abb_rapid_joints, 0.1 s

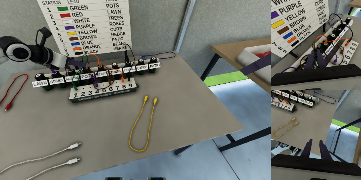R joints 116 81 -87 112 102 -95 8, 426 -367 268, 31 15 -94, 43 -90 0, 32. L joints 95 65 -103 98 85 -35 8, 625 282 136, 64 -34 -69, -47 -88 0, 11. Torso joints 327. Base. Head 0 50. Camera 147 0 491, 64 0 -76, 0 -100 0
T_ROB_R: MoveAbsJ [115.8,80.8,-87.2,111.9,102.4,-94.5,8.4], vmax, fine, tool0;
T_ROB_R: g_MoveTo 32.4;
T_ROB_L: MoveAbsJ [94.9,64.7,-102.8,97.9,84.7,-35.3,8.4], vmax, fine, tool0;
T_ROB_L: g_MoveTo 11.3;
Set_torso [326.6];
Set_base [0.0,0.0,0.0];
Set_head [0.1,49.8];

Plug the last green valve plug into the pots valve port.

T_ROB_R: MoveAbsJ [115.8,80.7,-87.2,111.9,102.4,-94.5,8.3], vmax, fine, tool0;
T_ROB_L: MoveAbsJ [93.8,64.6,-103.1,97.7,84.0,-34.3,8.7], vmax, fine, tool0;
T_ROB_L: g_MoveTo 0.1;
Set_head [0.3,49.8];
